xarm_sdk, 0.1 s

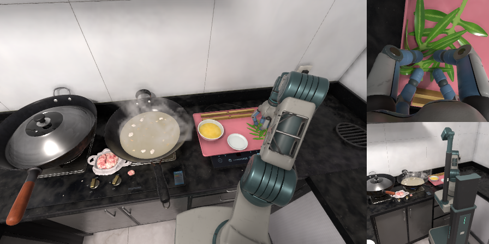R 621 -255 67, 0 0 -100, 34 94 0, 33, tips 0 -25 157, 27 0 157, 0 26 157, -25 0 157. Base. Head 2 49. Camera 18 166 756, 66 2 -75, 3 -100 0
arm.set_servo_cartesian([621.1, -255.0, 66.5, 179.8, 0.0, 160.2])
arm.set_gripper_position(173)
arm.move_thumb(0.0, -25.2, 157.0)
arm.move_index(26.6, 0.0, 157.0)
arm.move_middle(0.0, 26.5, 157.1)
arm.move_ring(-24.9, 0.0, 157.0)
base.move(0.0, 0.0, 0.0)
head.move(1.7, 48.6)

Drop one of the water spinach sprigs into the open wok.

arm.set_servo_cartesian([623.6, -270.0, 68.4, 179.9, 0.0, 160.0])
arm.set_gripper_position(183)
arm.move_thumb(0.0, -26.5, 157.8)
arm.move_index(27.1, 0.0, 157.2)
arm.move_middle(0.0, 26.5, 158.1)
arm.move_ring(-27.9, 0.0, 158.0)
base.move(0.1, 0.0, 0.0)
head.move(1.8, 48.6)
